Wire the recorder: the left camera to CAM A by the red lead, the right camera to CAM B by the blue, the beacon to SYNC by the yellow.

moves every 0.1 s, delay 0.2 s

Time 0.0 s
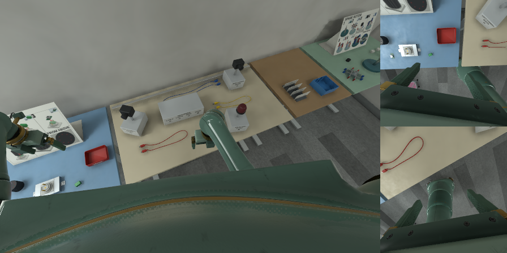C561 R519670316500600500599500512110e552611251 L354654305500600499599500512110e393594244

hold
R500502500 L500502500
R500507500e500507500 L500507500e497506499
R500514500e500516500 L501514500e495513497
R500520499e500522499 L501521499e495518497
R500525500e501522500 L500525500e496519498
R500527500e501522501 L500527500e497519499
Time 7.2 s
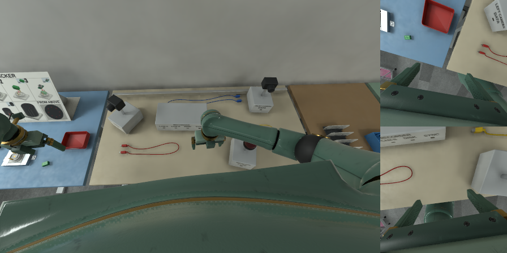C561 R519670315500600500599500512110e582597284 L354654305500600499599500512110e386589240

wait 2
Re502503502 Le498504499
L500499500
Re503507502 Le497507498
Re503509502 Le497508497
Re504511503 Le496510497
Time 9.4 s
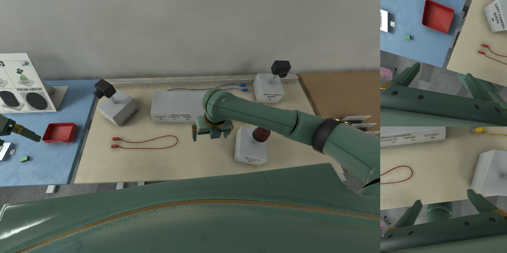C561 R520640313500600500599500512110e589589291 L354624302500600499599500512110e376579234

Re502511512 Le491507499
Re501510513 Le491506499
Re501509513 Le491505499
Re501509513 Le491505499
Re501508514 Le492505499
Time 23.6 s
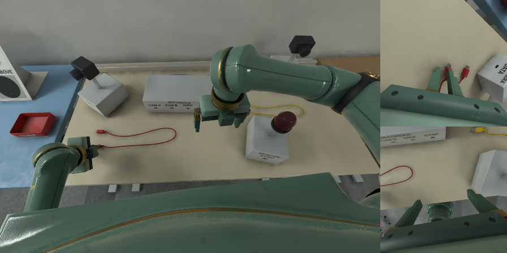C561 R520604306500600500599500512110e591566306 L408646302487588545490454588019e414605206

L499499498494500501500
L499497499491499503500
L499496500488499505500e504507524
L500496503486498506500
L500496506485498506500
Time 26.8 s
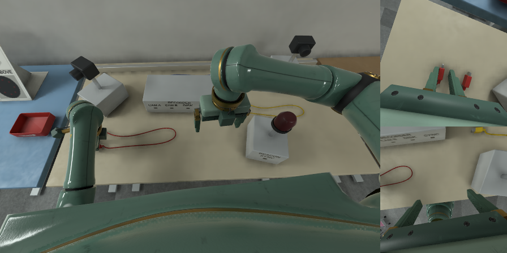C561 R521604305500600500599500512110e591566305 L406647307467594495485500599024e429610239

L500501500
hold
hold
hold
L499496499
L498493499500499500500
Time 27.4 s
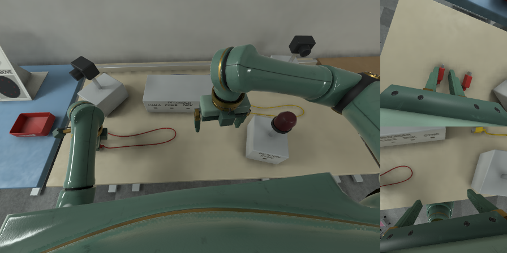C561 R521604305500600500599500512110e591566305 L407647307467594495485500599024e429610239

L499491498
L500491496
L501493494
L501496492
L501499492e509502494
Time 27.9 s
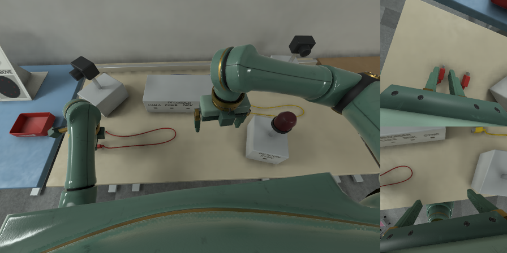C561 R521604305500600500599500512110e591566305 L406644306467594495485500599024e431610240

L501500493500500500500
L500502496
L500503498
L500504499
hold
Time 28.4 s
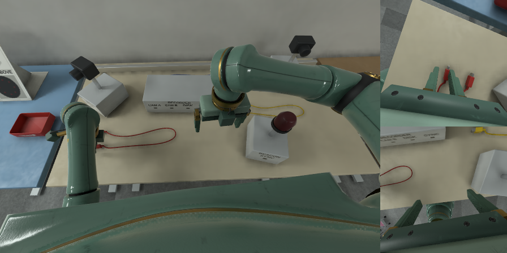C561 R521604305500600500599500512110e591566306 L406643303467594496485499599024e434611237

L500504500
L500504502
L500504503
L500504503
L500505503
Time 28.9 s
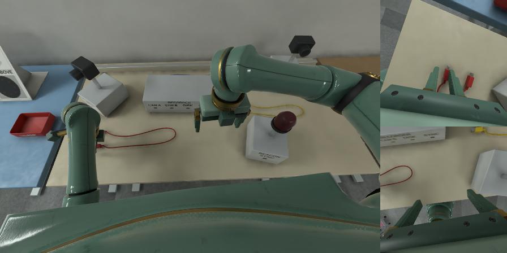C561 R521604306500600500599500512110e591566306 L406644303467594496485499599024e433611237

L500506502
hold
hold
hold
hold
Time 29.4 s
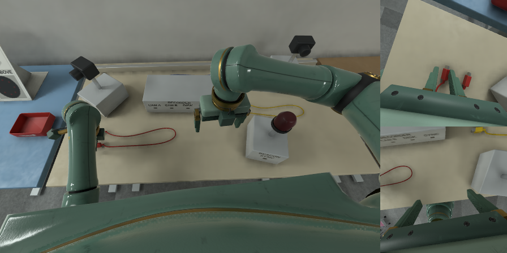C561 R521604305500600500599500512110e591566305 L406644305466594496484498599025e433611238

L500505500502500500500
L500505501505501500500
L500505501507501501500
L500502502510500501500
L500501502511500501500
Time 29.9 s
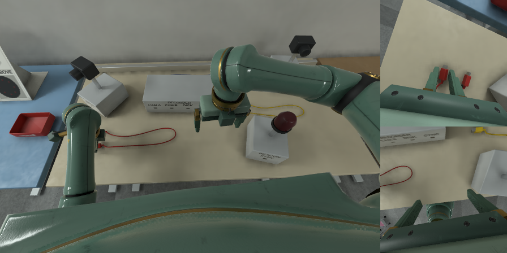C561 R521604305500600500599500512110e591566305 L406645305466594501485493599024e431611236

L499501502511500502500
L499501502510500502500
L500501502508500501500
L501501501505501500500
L500500501
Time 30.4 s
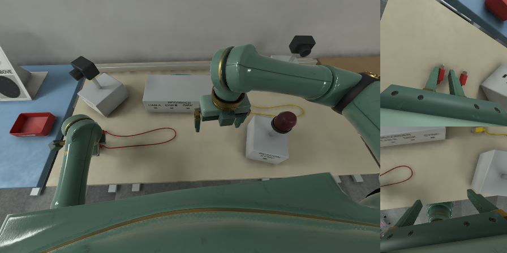C561 R521604305500600500599500512110e591566306 L406646307463591518485475596024e424610227

hold
hold
hold
R497500500500497500494 L500493498
R493500499500493500488 L499485498500502500500
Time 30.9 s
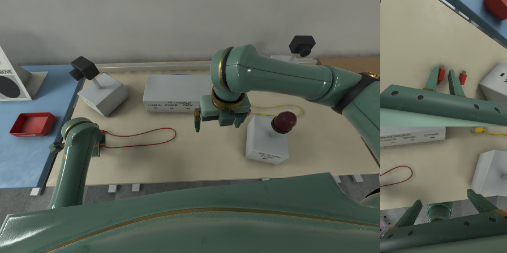C561 R521604305500600500599500512110e591566305 L406646307463591522486472595024e422610225

R488499499501489500500 L499478498500506500500e497500500
R484498499502486500494 L500474499500509500500
R481499498501484501500 L501473499500513500500
R480500498501483501493 L502475500500515500500
R479500498501482501500e478509502 L502478500501516500500e485495497
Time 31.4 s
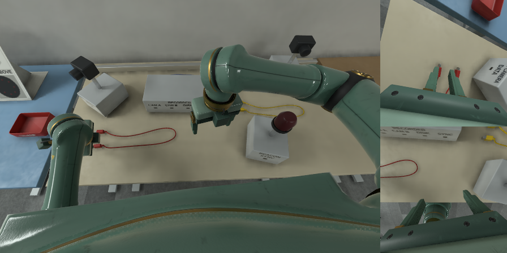C561 R515604305500600501596500529092e586567307 L406636306466591525496471596024e422610225

R478500497502482501494 L500480501502516500500
R478500497502482501500 L500482502502517499500
R480499499501482501494 L502484502502517499500
R480499500501482501500 L503486501502517499500
R480500499501482501494e481502502 L502488500502516499500
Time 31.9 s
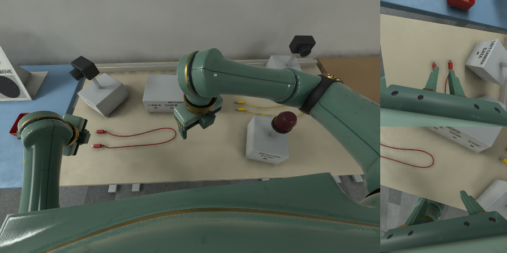C561 R504604304497600503581500559073e575570309 L407625307476590537524469592024e414608223

R478500499501482501500 L502489500502516498500
R478499500501482501494 L503490500502517498500
R479499500501482502500 L504491500502517498500
R480499499501482502494 L504493500502517498500
R480500497501482502500e484501499 L503494500502517497500
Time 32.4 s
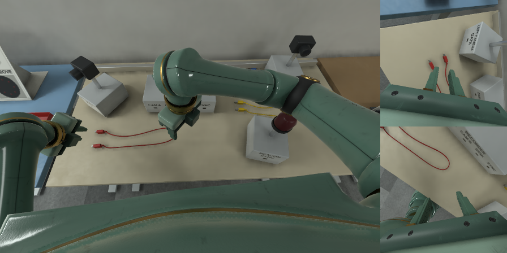C561 R493604304495600503557501582061e564572309 L408619308491589545550465579024e405603220

R480500497501482501494 L503494500502517497500
R480499498501482501500 L503494500502516497500
R480499498501482502493 L503496499502516497500
R480499499501481502500 L504496498502517497500
R480498499500482502494e483501497 L504496498501517497500
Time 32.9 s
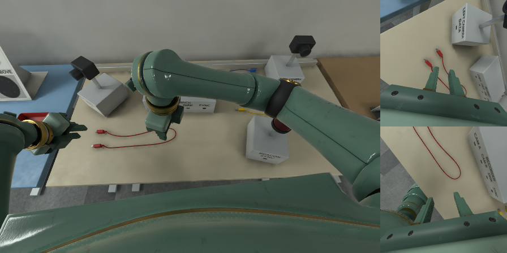C561 R482604303492600502526500597042e555573308 L410616308509587548570460559024e398599216

R479499497500482502500 L504498499501517497500
R479499497500482502494 L504498500501517497500
R482499497500483502500 L504499499501515497500
R484499497500485501494 L503499498501514497500
R487501498501488501500 L503499498500511497500e497498503
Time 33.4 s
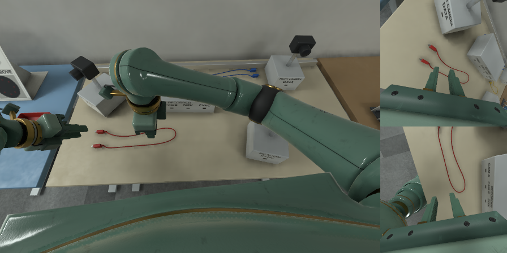C561 R471603302489599498492501600030e545575306 L412615307528585544582455534024e393595215

R490501499501492501500 L502499499500508498500
R495500499500496501500
hold
hold
R500500500
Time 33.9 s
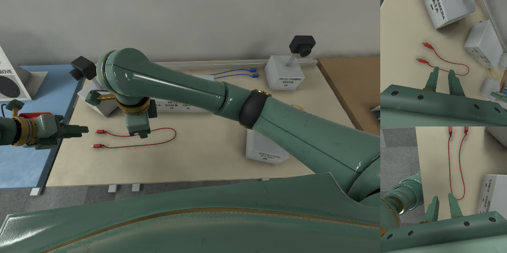C561 R466604302488599497476501597024e539577303 L413615307538583540585451521024e391594217

B500504499
B501512497
B502521495
B502529493
B502536491
B503542490
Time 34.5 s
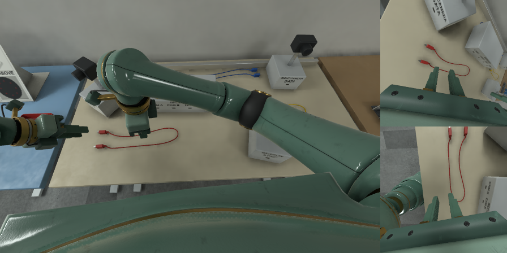C561 R466604302488599497476500597024e538577303 L413615307537584540585452521024e390594217

B504546489
L499500500 B504549488
B504551487
B504551487
B503549488
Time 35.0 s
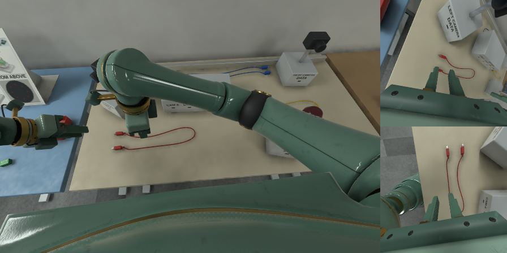C561 R466604302488599497477500597024e536577303 L413615307538584540585452522024e388594217

B503546489
B503540490
L501499500 B503534492
B502526494
B501517496
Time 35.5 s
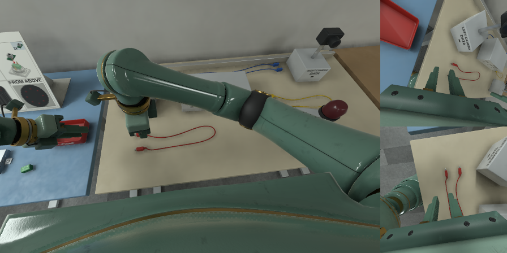C561 R466604302488599497477500597024e540577303 L413615307538583540585451521024e391594217

B500509498
hold
hold
hold
hold
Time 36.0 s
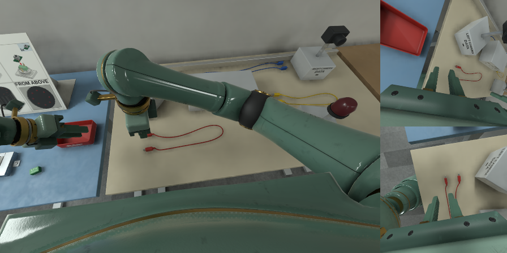C561 R466604302488599497477500597024e539577303 L413615307538583540585451521024e391593217

R498506499e501501500
R497514499e501503498
R495522500
R492529500
R491536500
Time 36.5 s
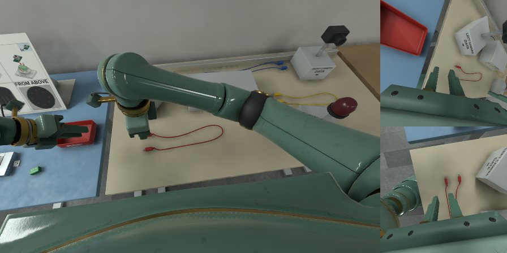C561 R465607302488599497477501597024e539577303 L413615307538584540585451521024e391593217

R491540500
R492541501
R492539501
R492536501
R492532500
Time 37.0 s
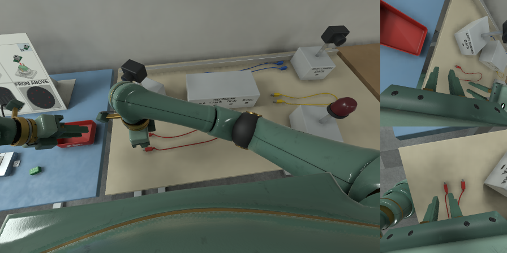C561 R461626302488599496477501597024e536587293 L413615307538584540585451522024e391593217

R493525500
R495518500
R497510500
hold
hold
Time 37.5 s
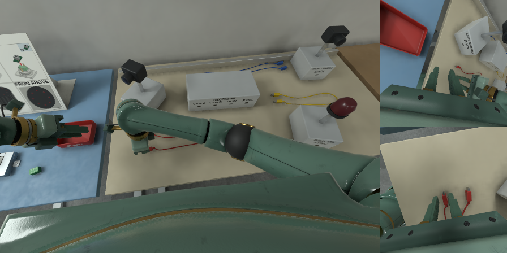C561 R457641302488599496476501597024e533591288 L413615307538584540585451522024e391593217

hold
R500505500500501500500
R500510499
R500511499501501500500
R500510499501502500500
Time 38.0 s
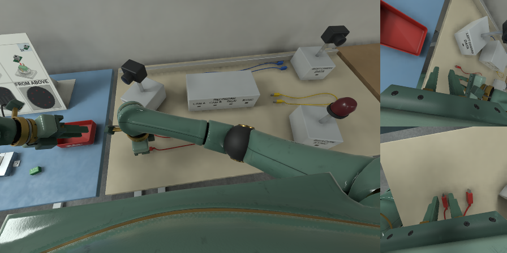C561 R456644303488599497477501597024e533591287 L413615307538584540585451522024e391593217

hold
hold
R500500500
R500500500500500500476
hold
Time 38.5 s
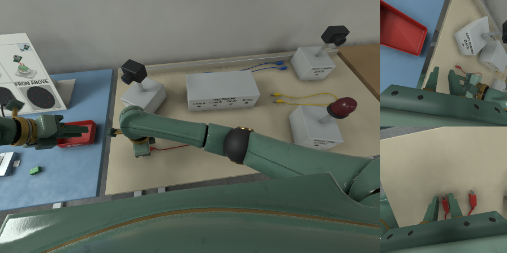C561 R456647302488599497479500598024e533592286 L413615307538584540585451522024e391593217

hold
hold
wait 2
R501492500499501500500
R502485500498504500500
R505483502496508500500
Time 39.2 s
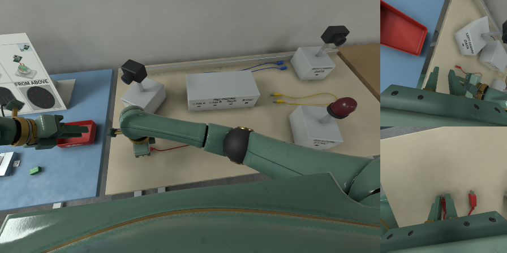C561 R456647302488599497479500598011e533592286 L413615307538584540585451522024e391593217

R508483504494511500500
R510485505492513499500
R510487505492515499500
R509488505492516500500
R509489505492515501500e508502502
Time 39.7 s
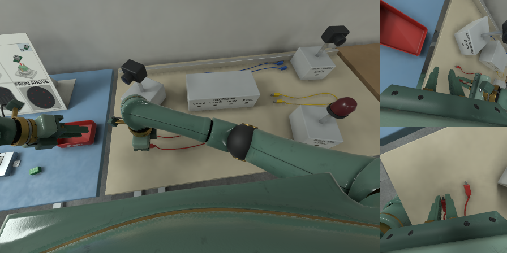C561 R459639304487599491494508599011e535591288 L413615307538584540585451521024e391594217

R510490505492515501500
R510491505492515501500 L501499500
R510492505493515502500 L506500500
R510492506493515503500 L513500501501501499500
R510493506493515503500 L522500503501501497500
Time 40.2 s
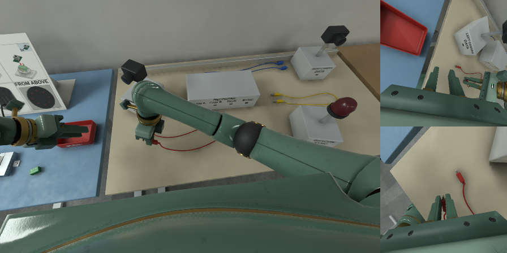C561 R464633306482597481522523595011e540591290 L413615307538584540585451521024e391593217

R510493507493515503500 L529501505501501497500e511510507
R510494508493516503500 L534501506502502497500
R510494508493516504500 L535502506502502496500
R510495508494515505500 L535503506502502496500e519513508
R509495508494515505500 L536504506502502496500
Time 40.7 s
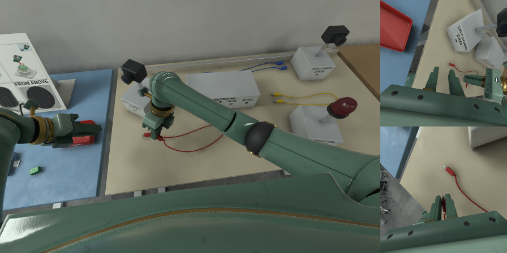C561 R469629310470592476546536581011e548593291 L425615309542581541583448519024e395597219

R510496508494515505500e515508492 L536503506502502496500
R511496508495516505500 L536502506501501496500
R512496508496516506500 L537501507501501496500e524512510
R512495510496515506500 L537501507502502496500
R512496511496515506500 L537502506502502496500
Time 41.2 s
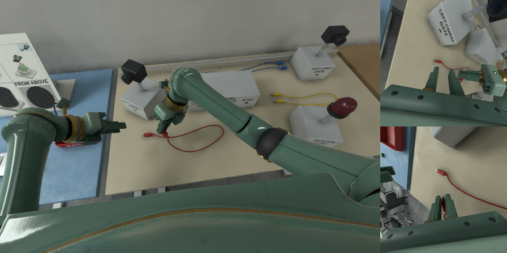C561 R474627314455586477563549561011e557597288 L444617312549577541580441515024e405603224

R512497511496516506500 L536504505502502496500e526510506
R511497512497516507500 L536504505502502496500
R512497512498516507500 L537503505502502496500
R512498511498516507500 L537504506502502496500e528506505
R512499511498515506500 L537505506502501496500
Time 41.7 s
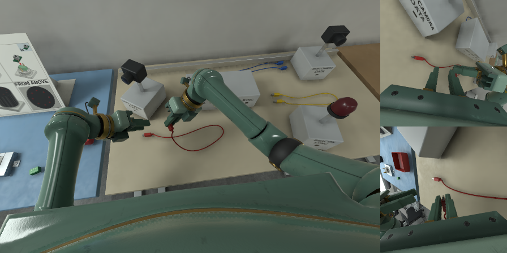C561 R481625320440579486571560538011e566600282 L464619316556572542576435510024e418609228

R512499510499515506500e508508481 L536505506501501496500
R512499509499514506500 L532502506501501497500
R509500508500511505500 L523500505501501497500
R506500506500507503500 L515501503501501498500
R503500503500504502500 L507500501
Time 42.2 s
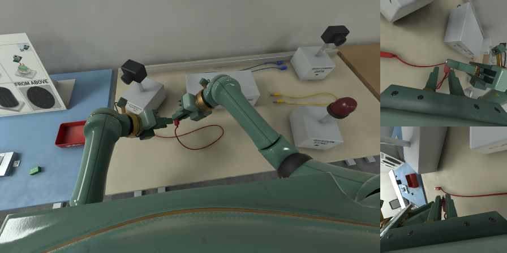C561 R487625326430571502571569516011e571605273 L483621320561567542571430506024e432611231

L502500500
hold
hold
hold
hold
R499499499
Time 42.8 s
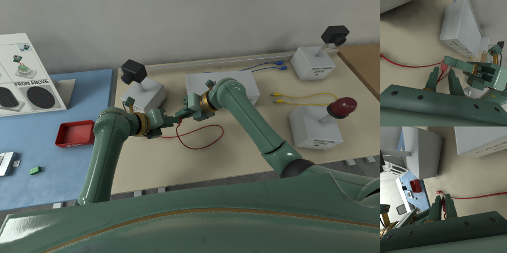C561 R489625328428569507569571511011e573606270 L487622320563565542570429505024e434612232

hold
R499499500
hold
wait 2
L503502502
L507505504
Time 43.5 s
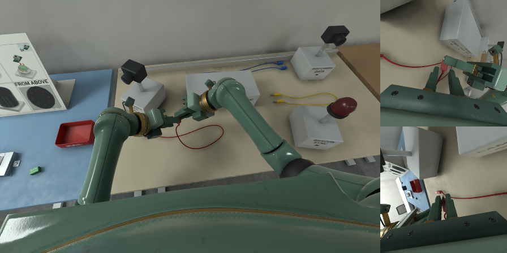C561 R488624328428569507569571511011e572606270 L487622320563565542570429505024e434612232

L508506504
L507506503501501500500
L507506504
L507506505
L505504503
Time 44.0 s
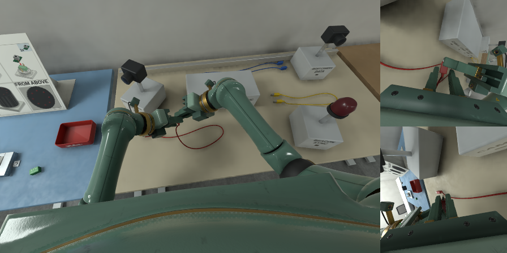C561 R488624328428569507569571511011e572606270 L490624322563565542570429504024e436612233

hold
hold
L500500500500500500476
hold
hold
hold
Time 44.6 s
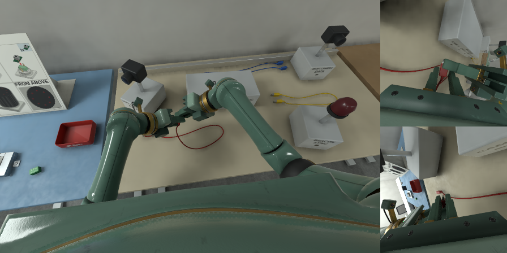C561 R488625328428569507569571511011e572606270 L492626323563565542570429504024e437612234

hold
hold
R499499499500500500514
R499499499500500500513
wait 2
R503498500
